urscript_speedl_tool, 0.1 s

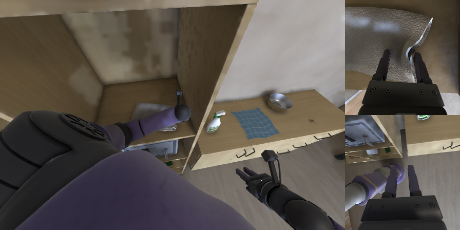R 248 448 68, -11 79 61, 98 0 18, 20. L -5 485 331, -22 84 49, 95 31 -10, 44. Head 35 55. Camera 1748, 0 82 57, 100 0 0

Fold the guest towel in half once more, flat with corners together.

speedl(in_tool([0.000, 0.000, 0.000, 0.00, 0.00, 0.00]), a=5) # right
rq_move(182) # right
speedl(in_tool([0.038, -0.039, -0.075, -0.10, 0.01, -0.05]), a=5) # left
rq_move(91) # left
set_head([0.00, 0.00])
